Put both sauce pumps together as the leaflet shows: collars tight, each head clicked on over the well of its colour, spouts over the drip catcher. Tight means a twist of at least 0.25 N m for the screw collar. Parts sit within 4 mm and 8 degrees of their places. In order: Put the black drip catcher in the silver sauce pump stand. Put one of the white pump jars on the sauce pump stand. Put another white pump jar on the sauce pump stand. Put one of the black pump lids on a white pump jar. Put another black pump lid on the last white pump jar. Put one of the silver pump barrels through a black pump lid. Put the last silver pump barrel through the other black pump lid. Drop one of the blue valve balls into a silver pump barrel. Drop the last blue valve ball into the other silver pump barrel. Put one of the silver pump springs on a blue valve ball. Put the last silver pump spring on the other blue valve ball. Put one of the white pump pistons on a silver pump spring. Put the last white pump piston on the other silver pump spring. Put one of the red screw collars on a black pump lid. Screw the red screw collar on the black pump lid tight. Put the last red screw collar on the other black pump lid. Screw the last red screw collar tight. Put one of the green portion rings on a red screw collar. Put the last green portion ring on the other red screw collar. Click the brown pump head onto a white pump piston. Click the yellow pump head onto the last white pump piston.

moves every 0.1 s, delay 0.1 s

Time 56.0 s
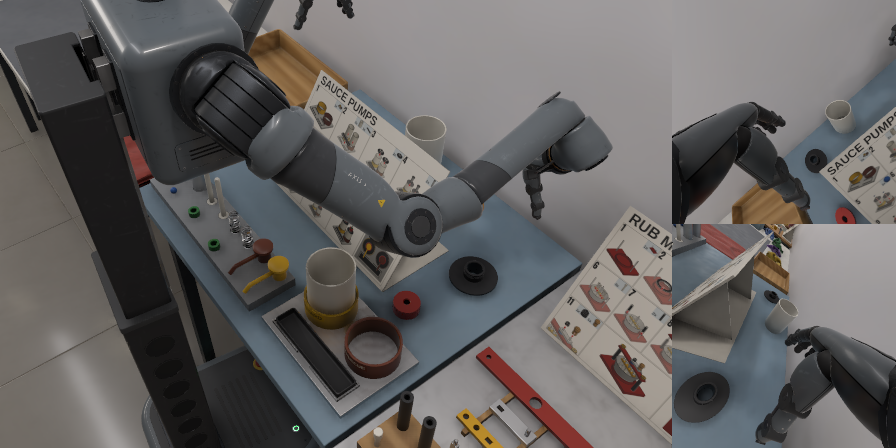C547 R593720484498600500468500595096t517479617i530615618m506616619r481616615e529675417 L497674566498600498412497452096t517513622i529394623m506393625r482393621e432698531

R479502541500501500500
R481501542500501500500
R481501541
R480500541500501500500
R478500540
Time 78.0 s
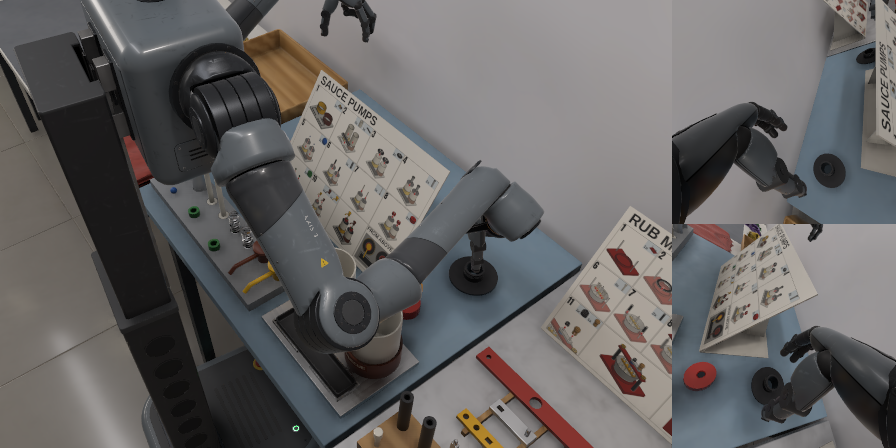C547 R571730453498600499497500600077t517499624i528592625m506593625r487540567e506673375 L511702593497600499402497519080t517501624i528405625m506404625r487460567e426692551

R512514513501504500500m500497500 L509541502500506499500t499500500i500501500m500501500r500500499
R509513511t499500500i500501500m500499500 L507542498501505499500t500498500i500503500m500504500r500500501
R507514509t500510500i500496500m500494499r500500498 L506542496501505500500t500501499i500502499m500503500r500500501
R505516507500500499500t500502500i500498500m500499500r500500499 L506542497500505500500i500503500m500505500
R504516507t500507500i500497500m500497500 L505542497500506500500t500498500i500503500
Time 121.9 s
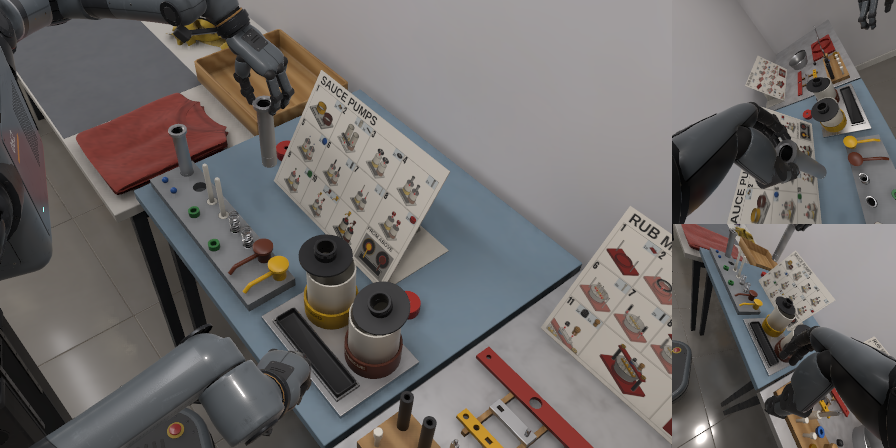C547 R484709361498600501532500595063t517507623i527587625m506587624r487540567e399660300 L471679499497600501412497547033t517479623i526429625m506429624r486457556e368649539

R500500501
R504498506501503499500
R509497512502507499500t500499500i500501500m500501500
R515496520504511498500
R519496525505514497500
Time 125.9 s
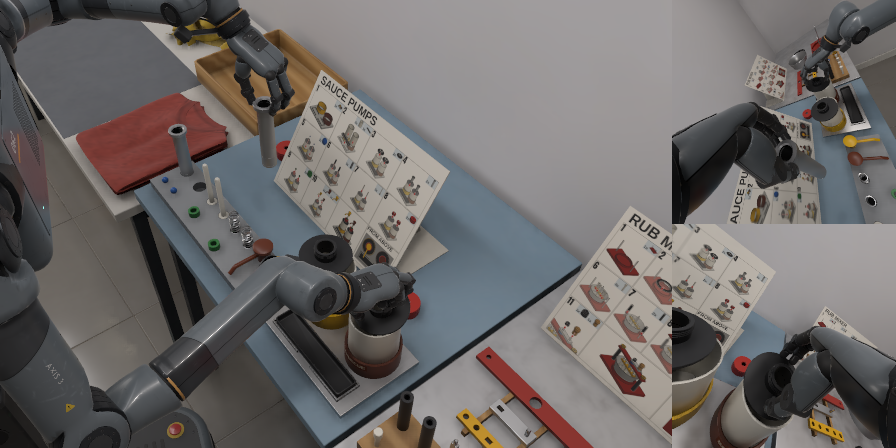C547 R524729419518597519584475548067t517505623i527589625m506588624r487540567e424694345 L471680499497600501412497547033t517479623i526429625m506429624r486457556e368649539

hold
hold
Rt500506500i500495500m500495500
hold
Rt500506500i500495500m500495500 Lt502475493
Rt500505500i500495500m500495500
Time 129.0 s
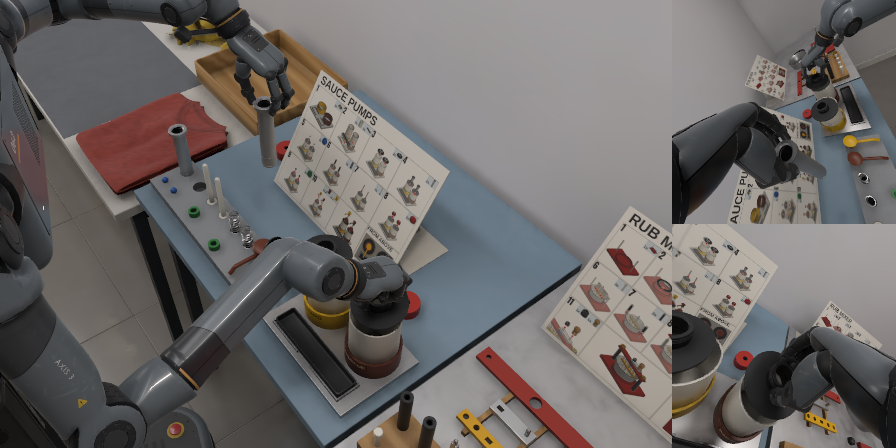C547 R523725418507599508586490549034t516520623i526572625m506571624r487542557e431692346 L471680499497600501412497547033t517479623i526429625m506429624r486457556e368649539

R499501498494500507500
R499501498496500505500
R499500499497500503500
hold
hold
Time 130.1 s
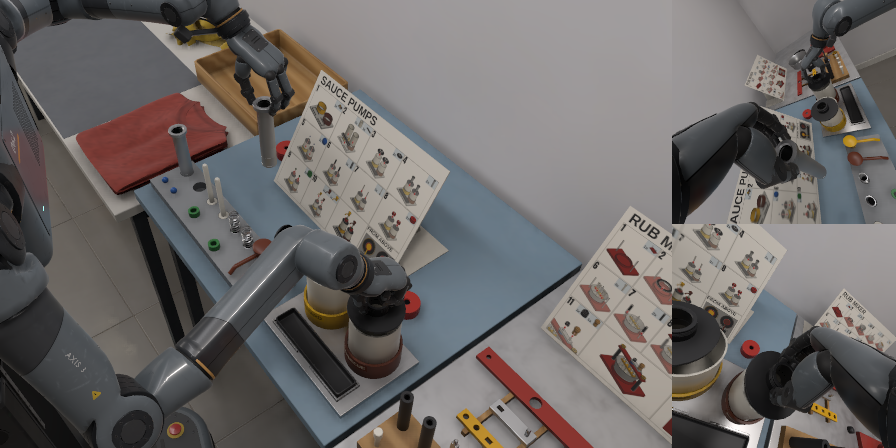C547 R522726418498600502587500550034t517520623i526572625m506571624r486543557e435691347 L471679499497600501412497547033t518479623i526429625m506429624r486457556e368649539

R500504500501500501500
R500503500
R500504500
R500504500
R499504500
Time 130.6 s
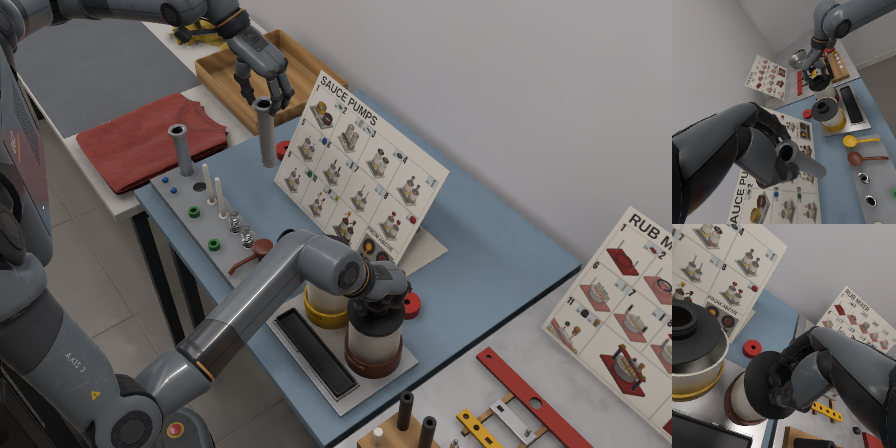C547 R522728418497600504587501550034t517520624i526572625m506570624r486543556e435691348 L471679499497600501412497547033t518479623i526429625m506429624r486457556e368649539

R499504500
R499504499
R499503499
hold
R500501500
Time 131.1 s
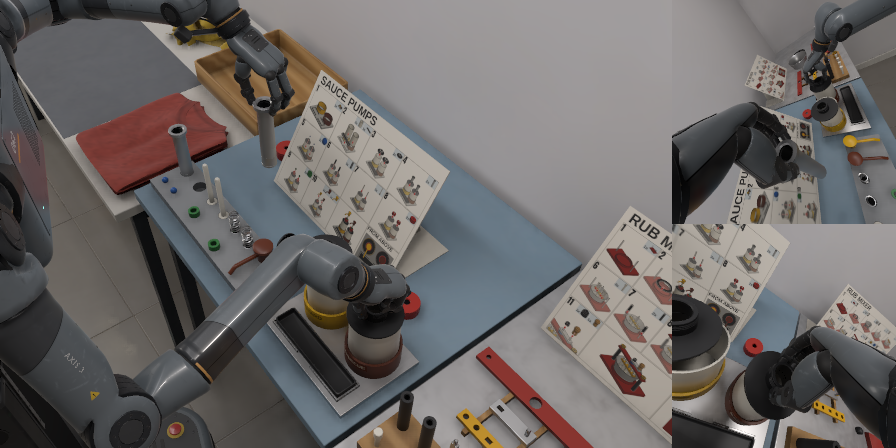C547 R522731418497600504587500550034t517520624i526572625m506570624r486543556e434692348 L471679499497600501412497547033t518479623i526429625m506429624r486457556e368649539

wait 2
Rt502520495i499489498m500491497
Rt500507499i500496499m500497499
Rt500499500i500501500m500501500
Rt500499500m500501500 Lt502475493
Rt500499500i500502500m500502500
Rt500498500i500502500m500502500
Rt500495500i501506500m500506500r500499502
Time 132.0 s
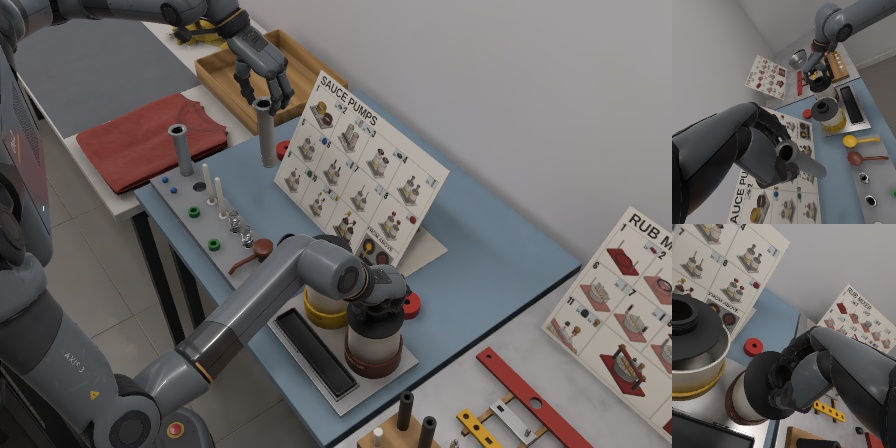C547 R522731418497600504587501550039t517517624i526573625m506572624r486543556e434692348 L471680499497600501412497547033t517479623i526429625m506429624r486457556e368649539

Rt500491500i501511500m500511500r500499505
Rt500487500i501515500m500515500r500499505
Ri501510500m500512500r500499505
Rr500499505
Rt500498500i500501500r500499504
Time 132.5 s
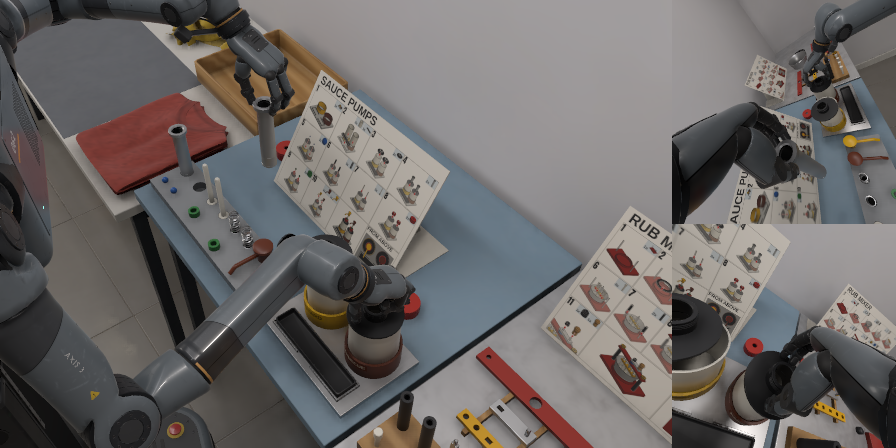C547 R522731418497600504587501550068t517504624i527589625m506589624r487541562e434692348 L471679499497600501412497547033t517479623i526429625m506429624r486457556e368649539

Ri500501500r500499503
hold
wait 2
R499497500
R499493499
R500489499
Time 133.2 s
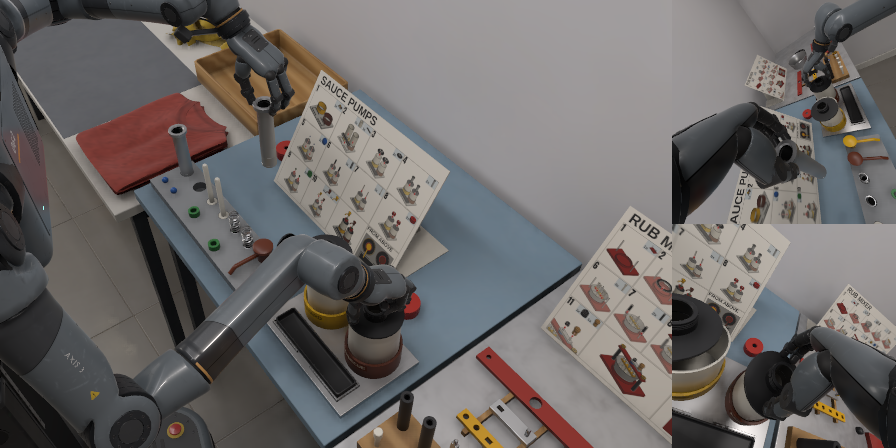C547 R522730418497600504587501550070t517503624i527590625m506590624r487540566e434692348 L471679499497600501412497547033t517479623i526429625m506429624r486457556e368649539

R500487500
R500485500
R500485499
R500485500
R500486501
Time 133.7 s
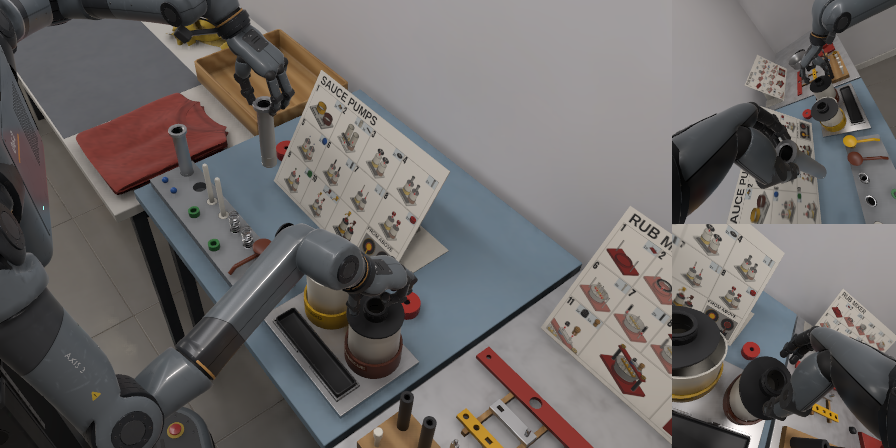C547 R522723417497600504587501550070t517503624i527590625m506590624r487540566e436691347 L471680499497600501412497547033t517479623i526429625m506429624r486457556e368649539

R500489500
R499492500
hold
R500499500
hold
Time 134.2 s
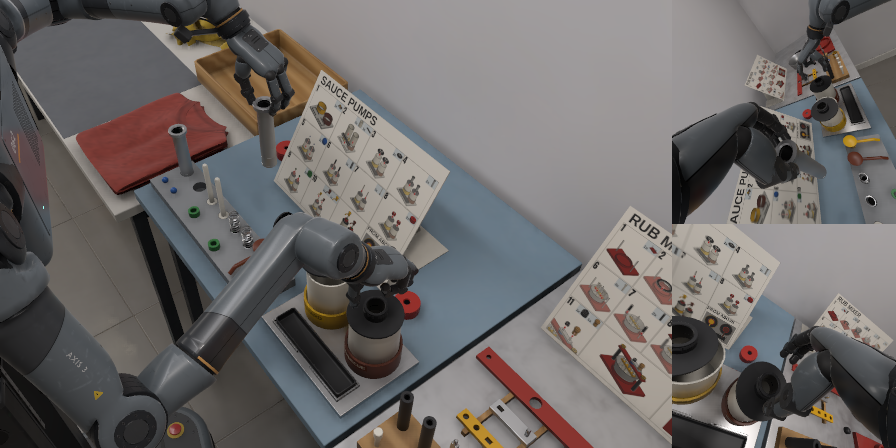C547 R522718418497600504587501550070t517503624i527590625m506590624r487540566e437690347 L471679499497600501412497547033t517479623i526429625m506429624r486457556e368649539

hold
R494499507
R488499516
R481498526499500499500
R476497533
R474497537499500499500 Lt501475493
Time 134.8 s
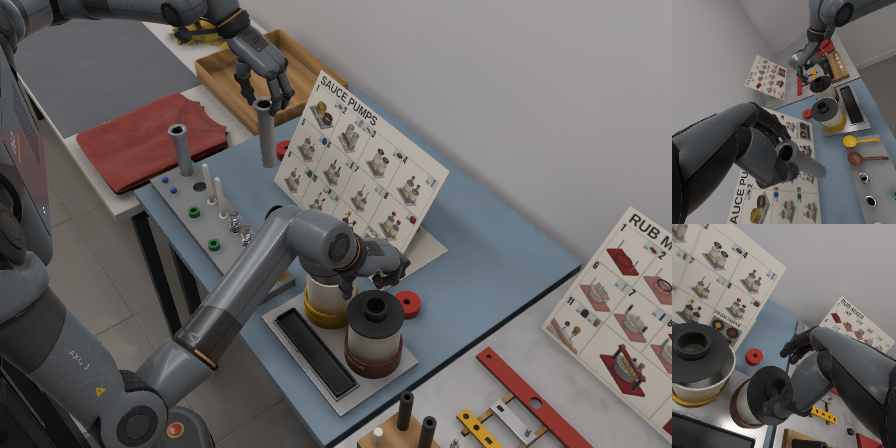C547 R516718426498600503587500550070t517503624i527590625m506590624r487540566e435692352 L471679499497600501412497547033t517479623i526429625m506429624r486457556e368649539

R474497537499500499500
R475498537499500499500
R476499535
R483502526499500500500
R490504516
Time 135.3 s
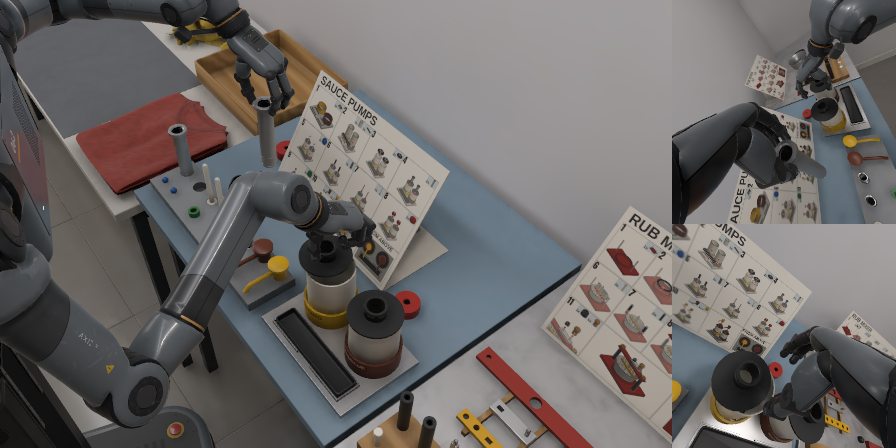C547 R503717445499600502587500549070t517503624i527590625m506590624r487540566e434694362 L471679499497600501412497547033t516479623i526429625m506429624r486457556e368649539

R493507510
R494508508
R496507506
R497505505
hold
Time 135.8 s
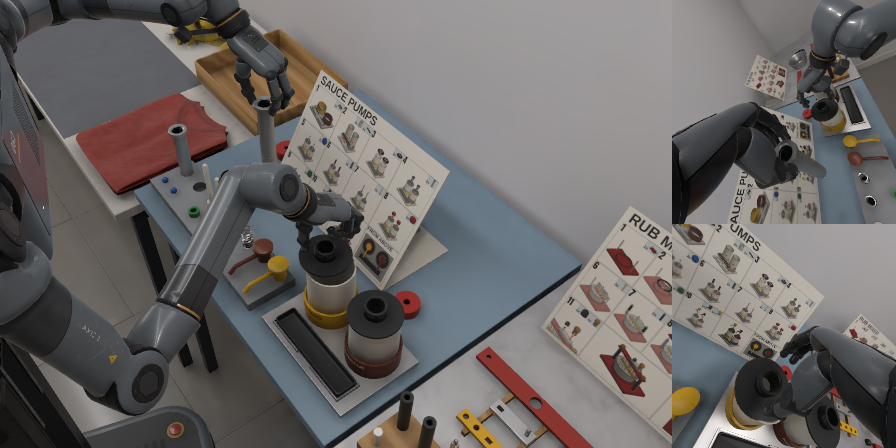C547 R500721450499600501587500549070t517503624i527590625m506590624r487540566e433695365 L471679499497600501412497547033t516479623i526429625m506429624r486457556e368649539

Lt504475493i499513497
hold
R500500499
hold
R499502500
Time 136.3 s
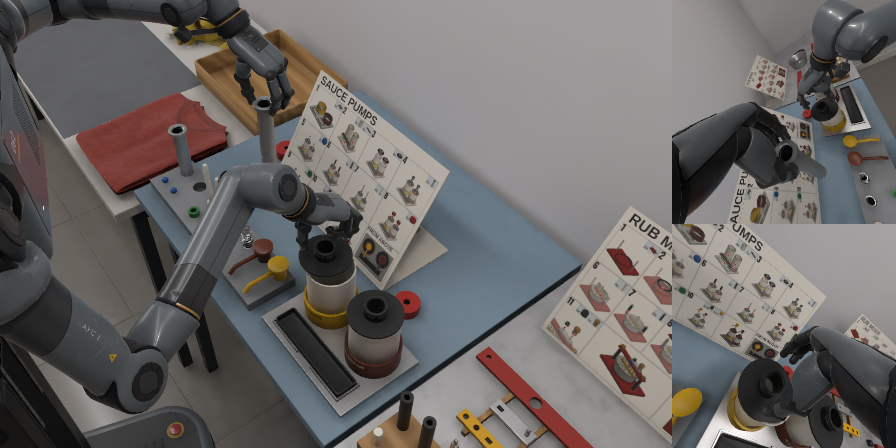C547 R500721450499600501587500549070t517503624i527590625m506590624r487540566e432695365 L471679499497600501412497547033t517479623i526429625m506429624r486457556e368649539

R499505500
R500508500
R500510500
R500511500
R500511499
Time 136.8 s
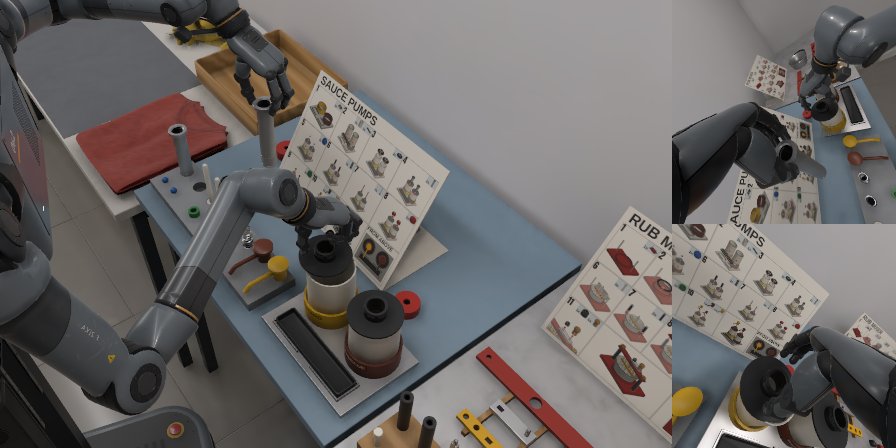C547 R499725450499600501587500549070t517503624i527590625m506590624r487540566e431695365 L471679499497600501412497547033t517479623i526429625m506429624r486457556e368649539

R500509499
R499507499
hold
hold
hold
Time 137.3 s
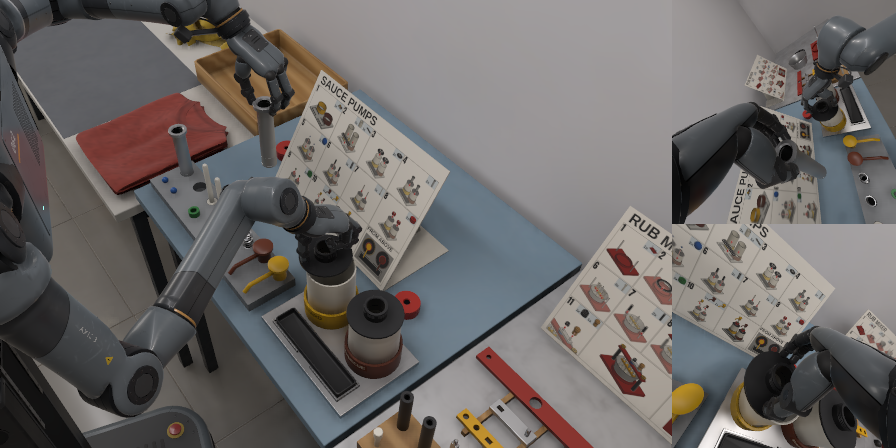C547 R499728450499600501587500549070t517503624i527590625m506590624r487540566e431695364 L471679499497600501412497547033t517479623i526429625m506429624r486457556e368649539

R500500500t500504500i500495500m500495500
hold
Rt500504500i500495500m500495500
Rt500504500i500495500m500495500
Rt500504500i500495500m500495500
Rt500504500i500495500m500495500
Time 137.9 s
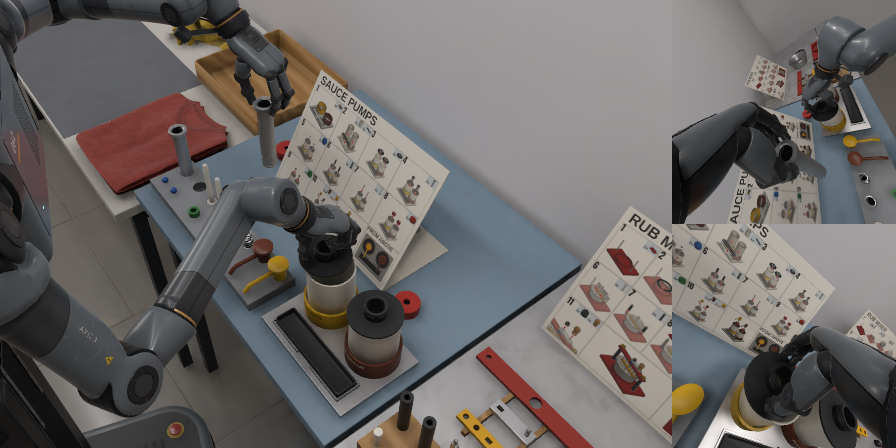C547 R499728450499600501587500549060t517507624i527584625m506584624r487540566e431695364 L471679499497600501412497547033t517479623i526429625m506429624r486457556e368649539

Rt500504500i500495500m500495500
Rt500504500i500495500m500495500
Rt499504500i500495500m500495500
Rt499504500i500495500m500495500
Rt500504500i500495500m500495500
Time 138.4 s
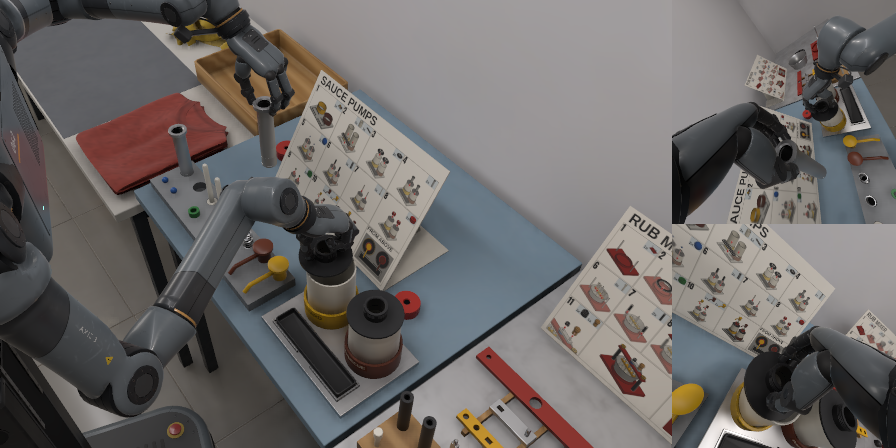C547 R499728450499600501587500549046t517513624i526576625m506576624r487540566e431695364 L471679499497600501412497547033t517479623i526429625m506429624r486457556e368649539

Rt500504500i500495500m500495500
Rt500505500i500495500m500495500
Rt500500499i500499500m500495500
Rt501510499i500496499m500497499r500500499
Rt502520496i499492498m500493497r500500497
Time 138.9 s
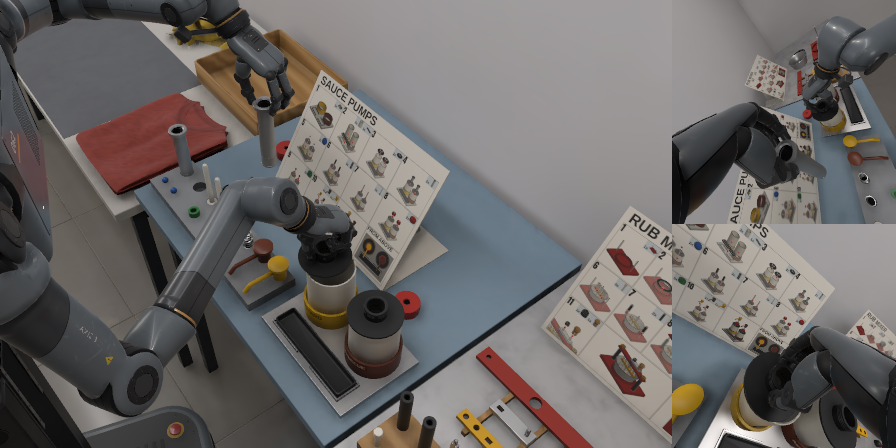C547 R499728450499600501587500549038t517516624i526571625m506569625r487540566e431695364 L471680499497600501412497547033t517479623i526429625m506429624r486457556e368649539

Rt502522496i499491498
Rt501519496r500500497
Rt501520496i499489498m500491497r500500497
R500499500m500490497
R500498500t502521496r500500497
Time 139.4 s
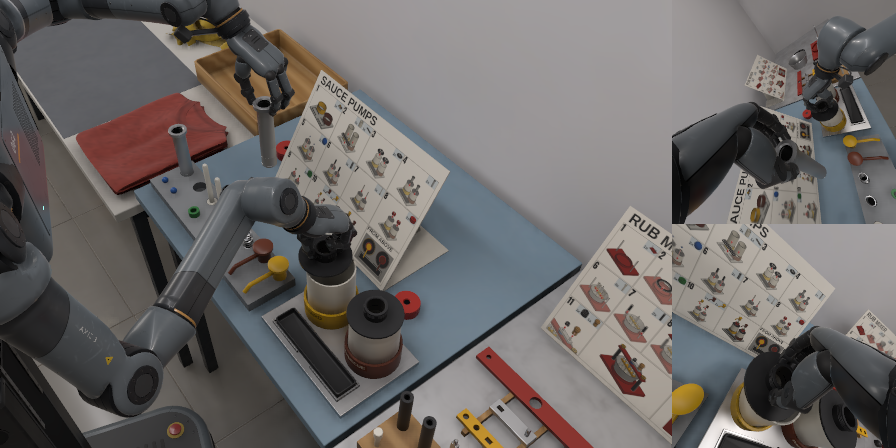C547 R499728450499600501587500549035t516519623i526570625m506570624r487540561e431695364 L471679499497600501412497547033t517479623i526429625m506429624r486457556e368649539

R500496500t502522495i499489497
R500494500r500501497
R500494499t502523495i499488497m500489497
R501496497r500501498
R502498494t503525494i499487497m500488496r500501499
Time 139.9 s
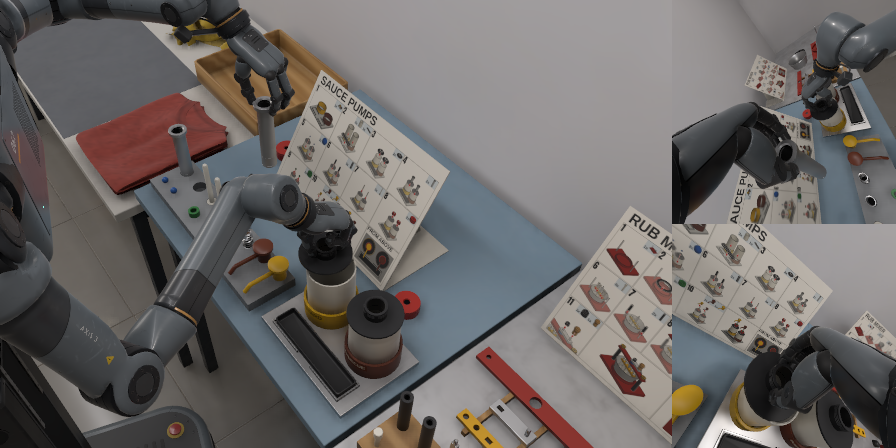C547 R500726450499600501587500549034t516519624i526570625m506569625r487541558e431695364 L471680499497600501412497547033t517479623i526429625m506429624r486457556e368649539

R503499493t503527493i499486496r500501499
R504499492r500501499
R504499493m500487495
R503499494
R502499496
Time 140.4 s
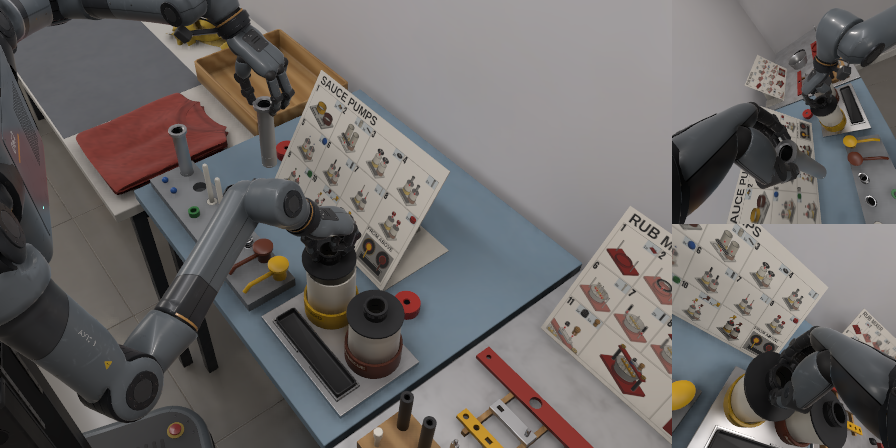C547 R501726447499600501587500549034t516519623i526570625m506569625r486542556e431695362 L471679499497600501412497547033t517479623i526429625m506429624r486457556e368649539

R501499497
hold
hold
R500500500
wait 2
R500501500
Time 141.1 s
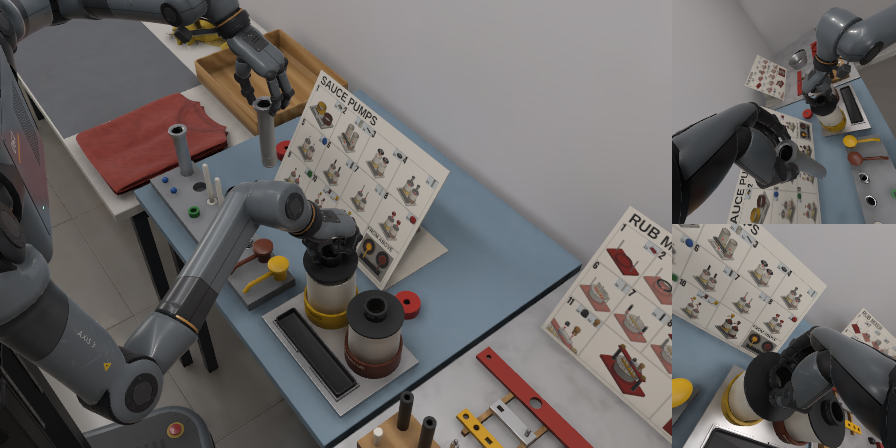C547 R502726446499600501587500549034t516519624i526570625m506569625r486542556e431695362 L471680499497600501412497547033t517479623i526429625m506429624r486457556e368649539

R500503501500500499500
R501504501
R500505501
R500505501
R500505500
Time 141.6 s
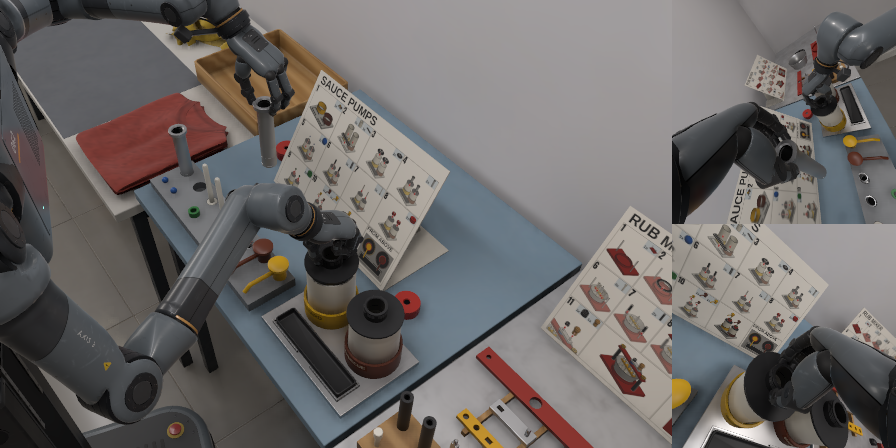C547 R502728446500600501587500549034t516519624i526570625m506569625r486542556e431695362 L471680499497600501412497547033t517479623i526429625m506429624r486457556e368649539

R500504500
R500504499
R499505499
R500505500500500500500
R501503500
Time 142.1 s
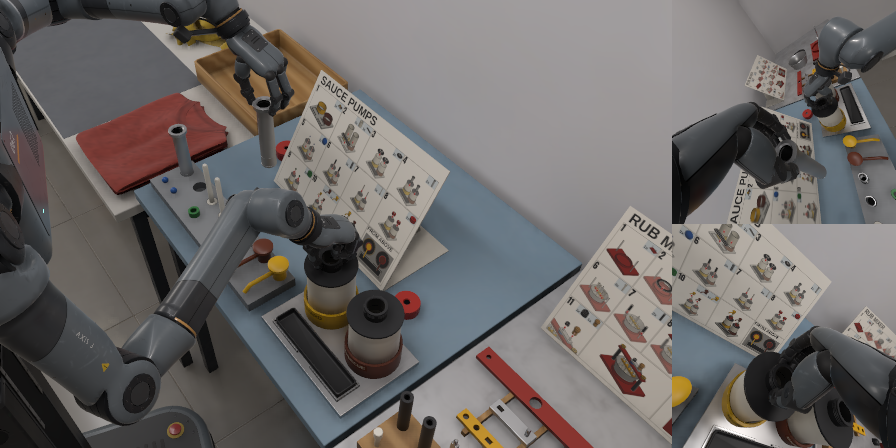C547 R502731446500600501587499549034t516519624i526569624m506569624r486542556e430695362 L471679499497600501412497547033t517479623i526429625m506429624r486457556e368649539

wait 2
R500502500t502514498i499493499m500494498
Rt500499500i500499500m500499500
Ri500501500m500501500
Rt500499500i500501500m500502500
Rt500499500i500502500m500502500
Rt500498500i500503500m500503500
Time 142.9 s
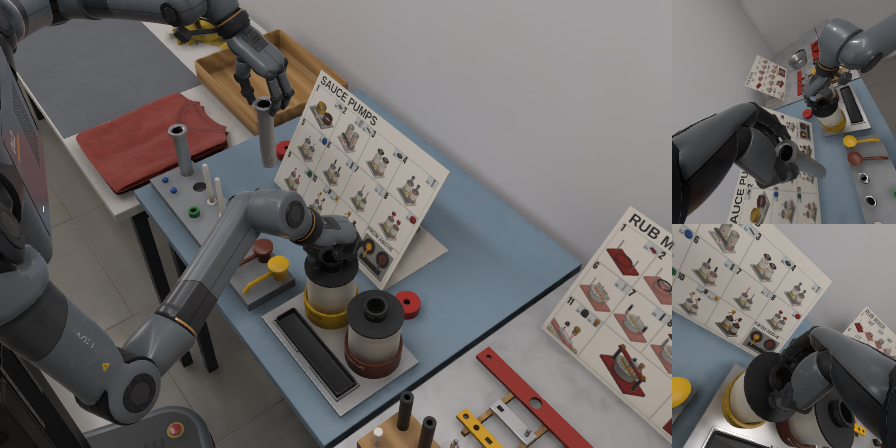C547 R502731446500600501587499549039t516516624i526571625m506571624r486542556e430695361 L471680499497600501412497547033t517479623i526429625m506429624r486457556e368649539

Rt500493500i501510500m500510500r500499504
Rt501489500i501514500m500514500r500498506
Rt501489500i501515500m500515500r500498507
Rm500510500r500499506
Rt500497500r500500504
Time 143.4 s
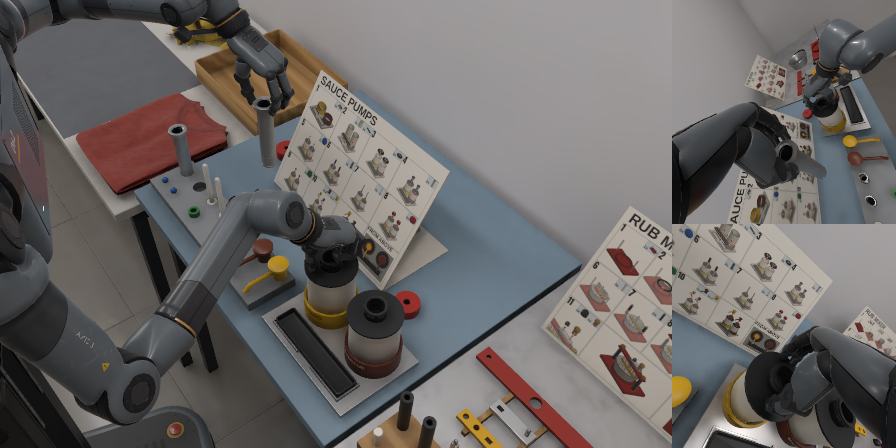C547 R502731446500600501587499549066t517505624i527587625m506587625r487540563e430695361 L471679499497600501412497547033t517479623i526429625m506429624r486457556e368649539

hold
Rr500500501
Rr500500501
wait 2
R500497500
R500494500
R500490499
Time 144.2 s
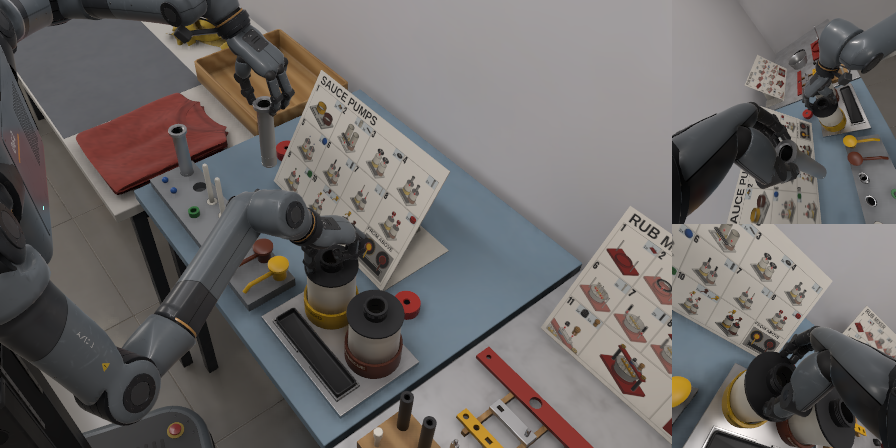C547 R502730446500600501587499549070t517503624i527590625m506590625r487540567e430695362 L471679499497600501412497547033t517479623i526429625m506429624r486457556e368649539

R500487499
R499486499
R499485500
R500485500e506498499
R500486501 Le499496501
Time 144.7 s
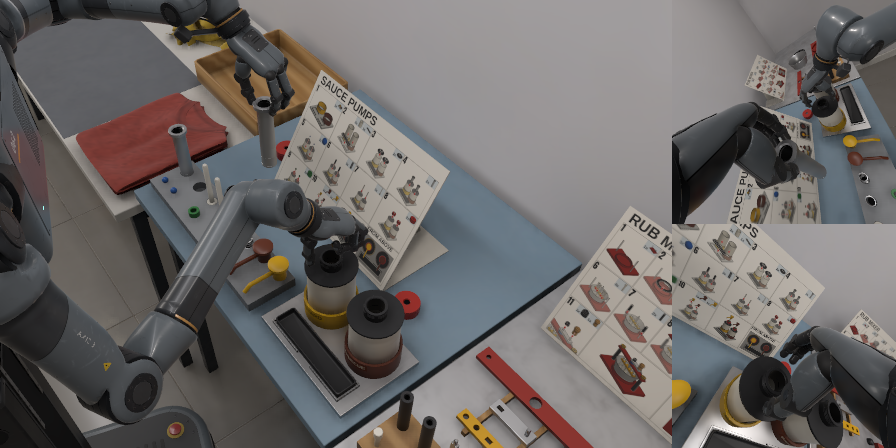C547 R502723446500600501587499549070t517503624i527590625m506590625r487540567e432695362 L471679499497600501412497547033t517479623i526429625m506429624r486457556e368649539

R500489500
R499491500 Lt504475493
hold
hold
hold
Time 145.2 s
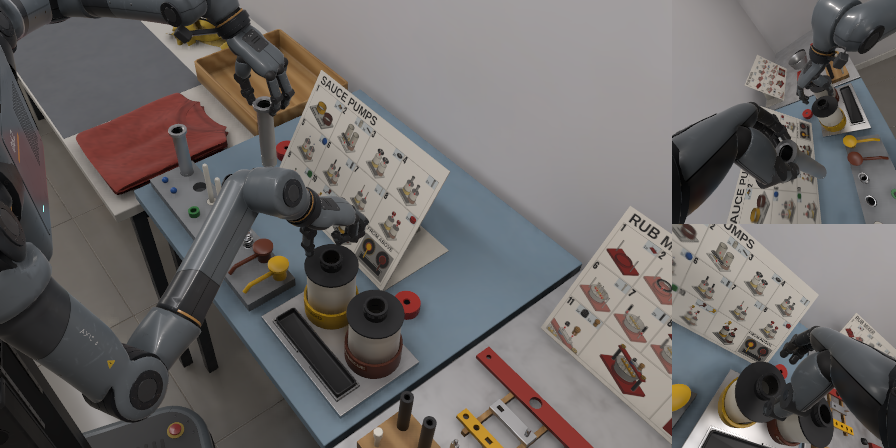C547 R502719446500600501587499549070t517503624i527590625m506590625r487540567e433694362 L471680499497600501412497547033t518479623i526429625m506429624r486457556e368648539

R498497492
R496493483
R492490472
R490488465
R490488460
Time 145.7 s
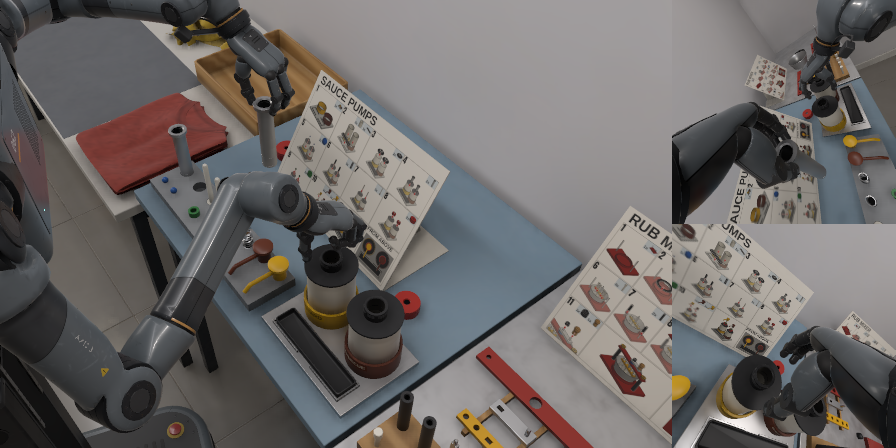C547 R500716438500600501587499550070t517503624i527590625m506590625r487540567e429695354 L471680499497600501412497547033t518479623i526429625m506430624r486457556e368648539

R492490459501499500500
R494493459502498497500 L500499500
R496496458503497495500
R496497457504497494500
R496498457505497494500
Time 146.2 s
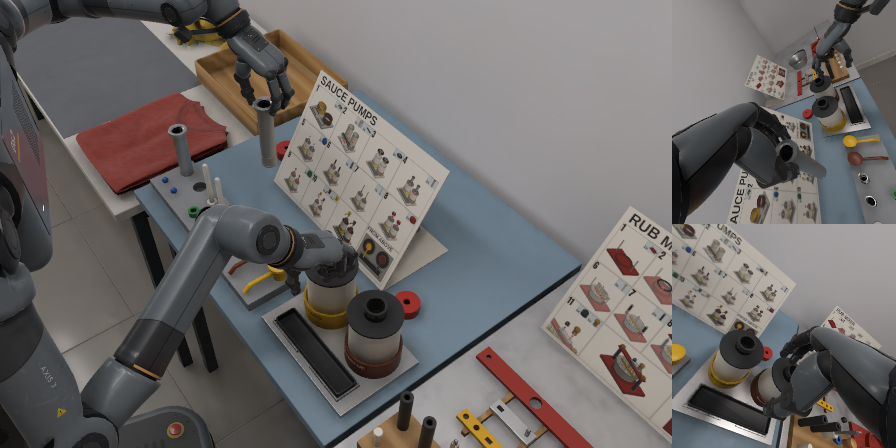C547 R497712416505600506585492552070t517503624i527590625m506590625r487540567e416692335 L471679499497600501412497547033t518479623i526429625m506430624r486457556e368648539

R496498458504496494500
R496499458504496494500 Lt501475493
R496500458504497494500
R496499458504497494500
R496498458504497494500
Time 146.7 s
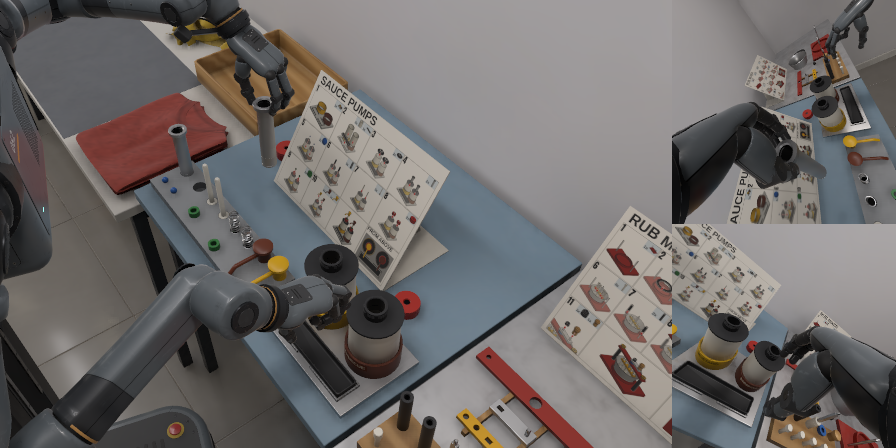C547 R495711395515598514580480556070t517503624i527590625m506590625r487540567e401685320 L471679499497600501412497547033t517479623i526429625m506429624r486457556e368648539

R496499457504497494500
R495499457504497494500
R496499459504497494500
R498499467504497495500
R499499476503498496500
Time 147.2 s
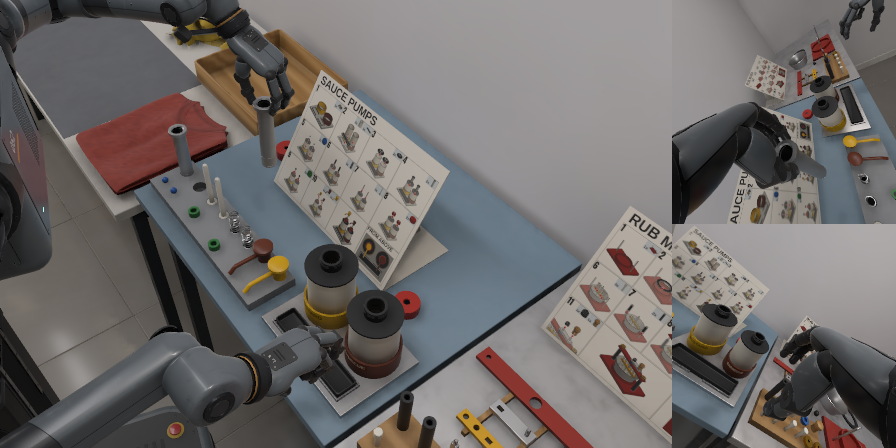C547 R493710371526594523573465559070t517503624i527590625m506590625r487540567e386663303 L471679499497600501412497547033t517479623i526429625m506429624r486457556e368648539

R500499488
R500500496
hold
hold
L505500492
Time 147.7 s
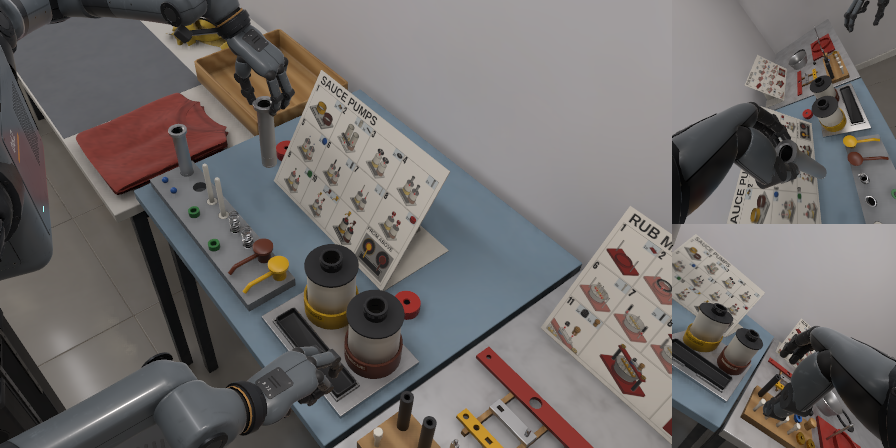C547 R493710367528593525571462559070t517503624i527590625m506590625r487540567e385658301 L471679499497600501412497547033t517479623i526429625m506429624r486457556e368648539

L510500483
L517500473
L522500467
L525500464
L524500463499501500500
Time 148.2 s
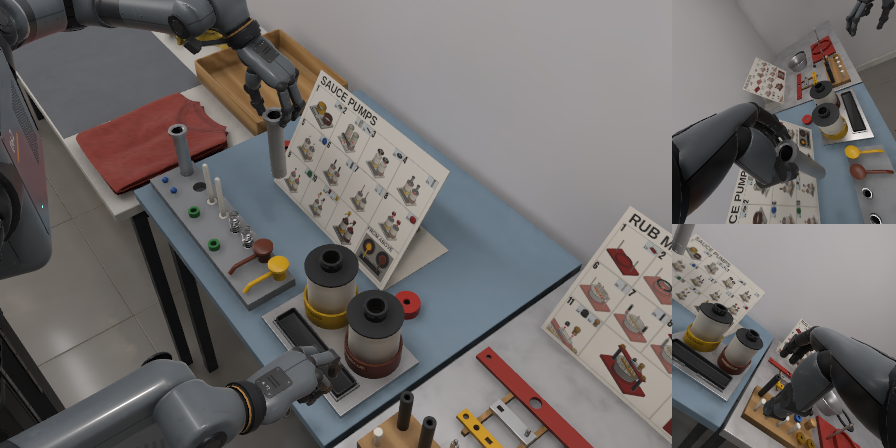C547 R493710367528593525571462559070t517503624i527590625m506590625r487540567e385659301 L479680487497600501412497547033t517479623i526429625m506429624r486457556e383654536

L524500462
L524500461
L523500462
L524500462500501499500
L524500462
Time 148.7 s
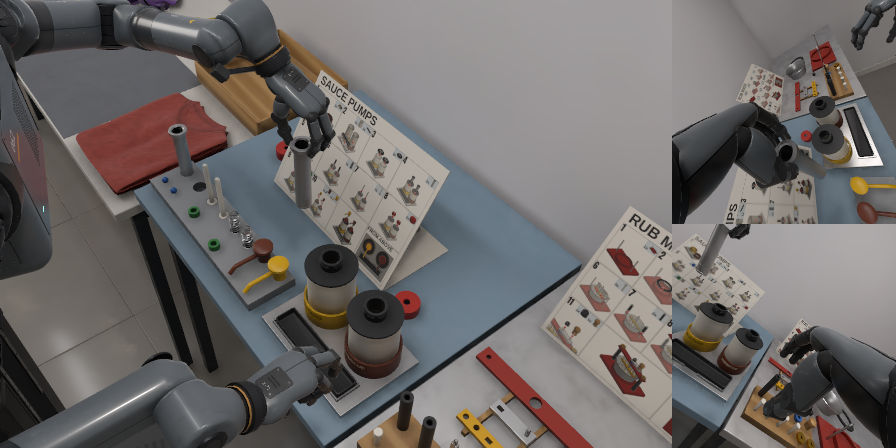C547 R493710367528593525571462559070t517503624i527590625m506590625r487540567e385659301 L492680467496600500412497548033t517479623i526429625m506429624r486457556e403657526

L524501462
L524501463
L524501463
L524500463500501499500
L523500463
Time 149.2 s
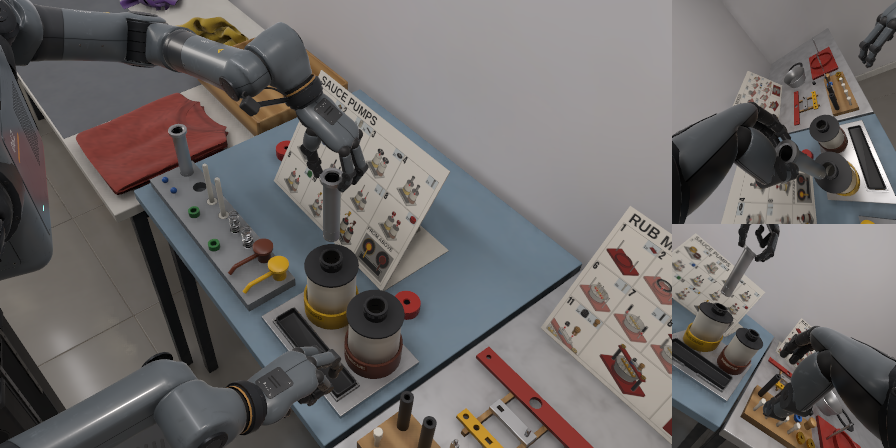C547 R493710367528593525571462559070t517503624i527590625m506590625r487540567e385659301 L504681449496600500413497549033t517479623i526429625m506429624r486457556e417657515

L523500463t503475493m500513495
L523501462
L522502465
L519505470
L513505480499501500500
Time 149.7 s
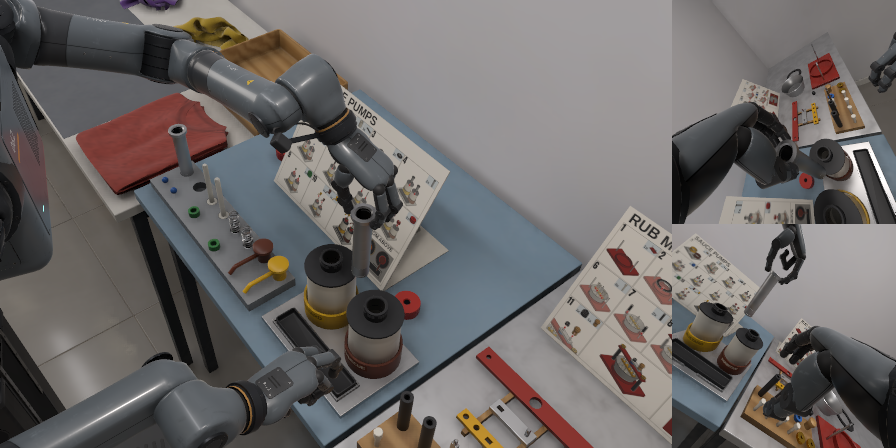C547 R493710367528593525571462559070t517503624i527590625m506590625r487540567e385659301 L518682427496600501413496550033t517479623i526429625m506430624r486457556e432654495

L507505489
L503505495
L502505496
L502506496
L503506495
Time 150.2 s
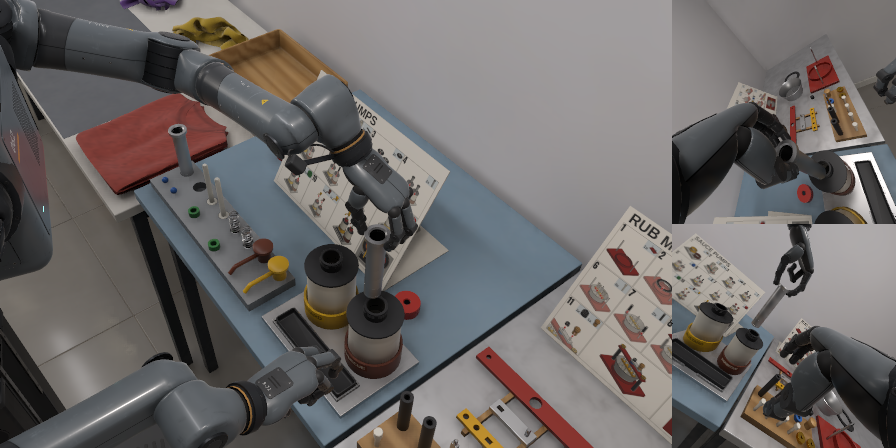C547 R493710367528593525571462559070t517503624i527590625m506590625r487540567e385659301 L521685422496600500414497550033t517479623i526429625m506430624r486457556e434654491

L503507495
L502506496
L501505497
L501504498
hold
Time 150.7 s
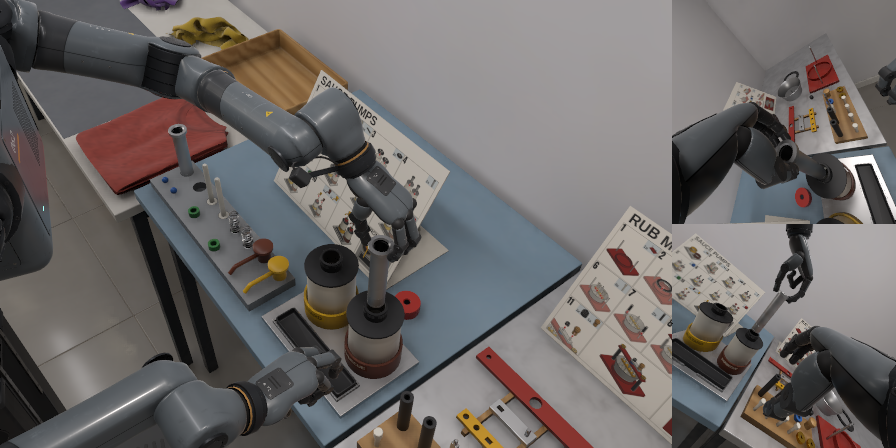C547 R493710367528593525571462559070t517503624i527590625m506590625r487540567e385659301 L522689419496600500414497550033t517479623i526429625m506430624r486457556e434654488

hold
hold
hold
L499500500500500499500
L499501501499500499500
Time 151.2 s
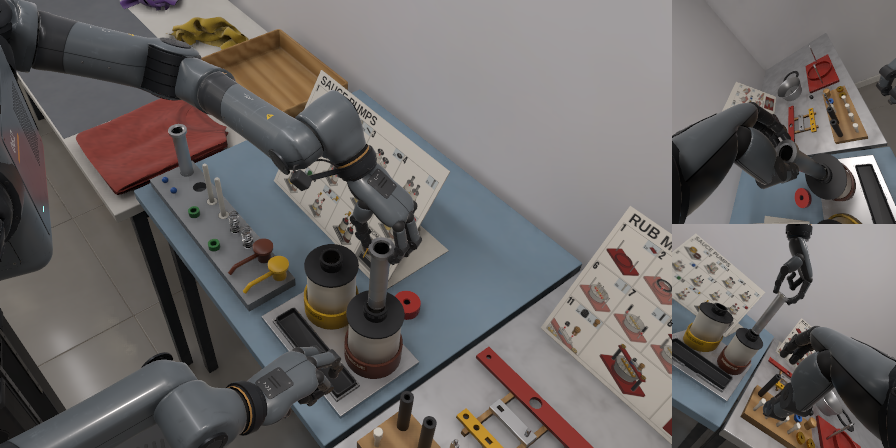C547 R493710367528593525571462559070t517503624i527590625m506590625r487540567e385659301 L523689419497600500414497550033t517479623i526429625m506430624r486457556e434655488

L498502501
L499503501
L500504501
L500504500
L500504500
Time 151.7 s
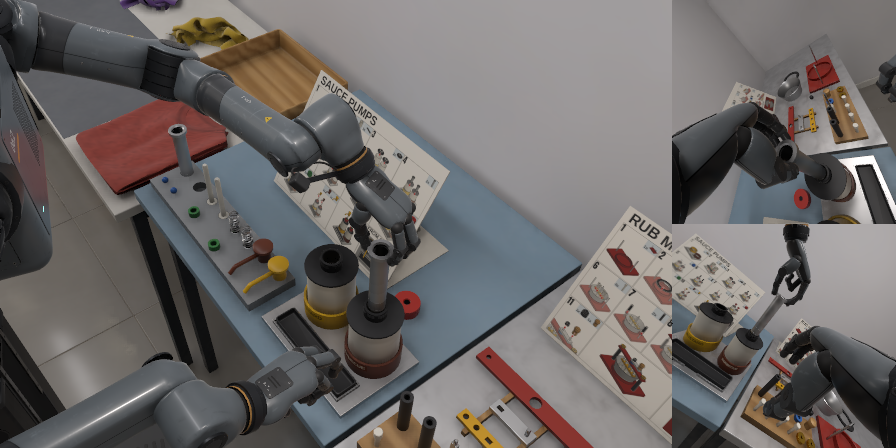C547 R493710367528593525571462559070t517503624i527590625m506590625r487540567e385659301 L522691419497600499414498550033t517479623i526429625m506430624r486457556e433656489

L499505500
L499506501
L500507501
L500508500
L500508499
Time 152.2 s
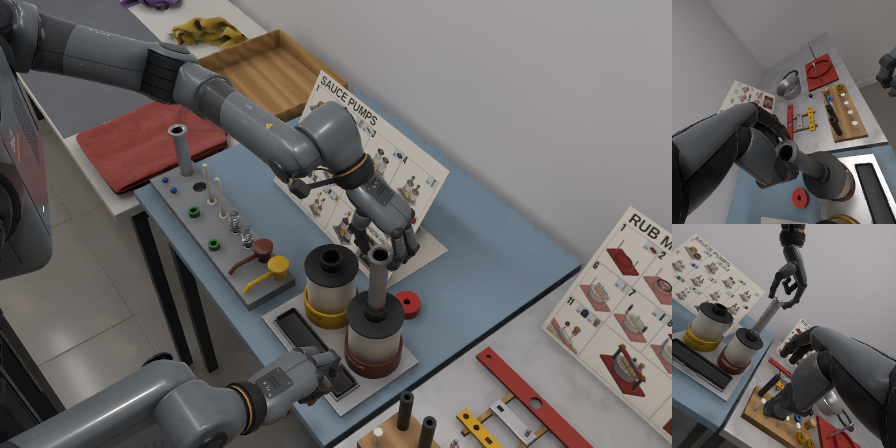C547 R493710367528593525571462559070t517503624i527590625m506590625r487540567e385659301 L522695420497600499414498550033t517479623i526429625m506430624r486457556e433657489

L500508499
L500506499
L499504500
hold
L500500500
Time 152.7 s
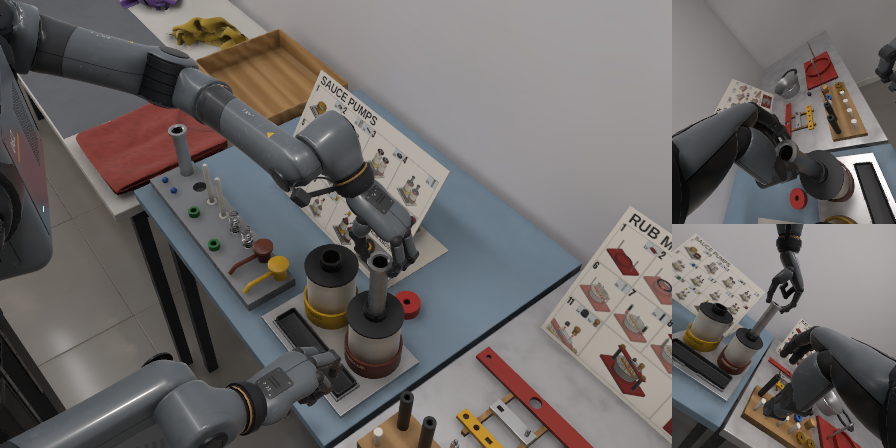C547 R493710367528593525571462559070t517503624i527590625m506590625r487540567e385659301 L522698419497600499414498550033t517479623i526429625m506430624r486457556e432658488

hold
hold
L500504500
L500510500
L499516500
